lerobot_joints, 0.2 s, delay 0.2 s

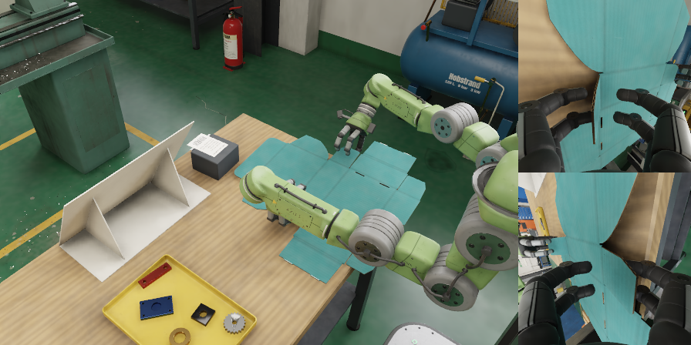R joints 20 23 60 5 94 -132 122, 585 -196 49, -2 75 -66, 1 -66 -75, 37, tips 18 -23 130, 18 30 130, -18 30 131, -18 -22 130. L joints 6 8 73 15 81 -123 133, 579 92 47, -1 -62 -79, 2 -79 62, 37, tips 18 22 130, 18 -30 131, -18 -21 131, -18 20 131. Torso joints 640. Base. Camera 74 872 1018, 47 -57 -67, -77 -63 0
{"right_j1.pos": 20.3, "right_j2.pos": 23.0, "right_j3.pos": 59.6, "right_j4.pos": 5.0, "right_j5.pos": 94.3, "right_j6.pos": -131.6, "right_j7.pos": 121.8, "right_grip.pos": 30, "right_thumb_x.pos": 18.4, "right_thumb_y.pos": -23.3, "right_thumb_z.pos": 130.3, "right_index_x.pos": 18.4, "right_index_y.pos": 30.2, "right_index_z.pos": 130.4, "right_middle_x.pos": -18.4, "right_middle_y.pos": 29.9, "right_middle_z.pos": 130.7, "right_ring_x.pos": -18.4, "right_ring_y.pos": -21.8, "right_ring_z.pos": 130.0, "left_j1.pos": 5.8, "left_j2.pos": 8.0, "left_j3.pos": 73.3, "left_j4.pos": 14.7, "left_j5.pos": 80.9, "left_j6.pos": -122.7, "left_j7.pos": 132.7, "left_grip.pos": 29, "left_thumb_x.pos": 18.4, "left_thumb_y.pos": 22.4, "left_thumb_z.pos": 130.3, "left_index_x.pos": 18.4, "left_index_y.pos": -30.2, "left_index_z.pos": 130.6, "left_middle_x.pos": -18.4, "left_middle_y.pos": -20.8, "left_middle_z.pos": 130.7, "left_ring_x.pos": -18.4, "left_ring_y.pos": 20.4, "left_ring_z.pos": 130.5, "t1.pos": 640.1, "forward.pos": 0.0, "left.pos": 0.0, "turn_left.pos": 0.0}

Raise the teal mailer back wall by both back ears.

{"right_j1.pos": 22.1, "right_j2.pos": 28.1, "right_j3.pos": 52.7, "right_j4.pos": 2.8, "right_j5.pos": 98.0, "right_j6.pos": -132.4, "right_j7.pos": 118.6, "right_grip.pos": 27, "right_thumb_x.pos": 18.4, "right_thumb_y.pos": -20.3, "right_thumb_z.pos": 130.4, "right_index_x.pos": 18.4, "right_index_y.pos": 30.2, "right_index_z.pos": 130.2, "right_middle_x.pos": -18.4, "right_middle_y.pos": 29.4, "right_middle_z.pos": 130.6, "right_ring_x.pos": -18.4, "right_ring_y.pos": -14.4, "right_ring_z.pos": 130.8, "left_j1.pos": 5.6, "left_j2.pos": 9.1, "left_j3.pos": 72.7, "left_j4.pos": 14.0, "left_j5.pos": 78.5, "left_j6.pos": -123.8, "left_j7.pos": 133.7, "left_grip.pos": 26, "left_thumb_x.pos": 18.4, "left_thumb_y.pos": 19.3, "left_thumb_z.pos": 130.3, "left_index_x.pos": 18.4, "left_index_y.pos": -30.5, "left_index_z.pos": 130.5, "left_middle_x.pos": -18.4, "left_middle_y.pos": -12.9, "left_middle_z.pos": 130.8, "left_ring_x.pos": -18.4, "left_ring_y.pos": 12.5, "left_ring_z.pos": 130.5, "t1.pos": 640.2, "forward.pos": 0.0, "left.pos": 0.0, "turn_left.pos": 0.0}
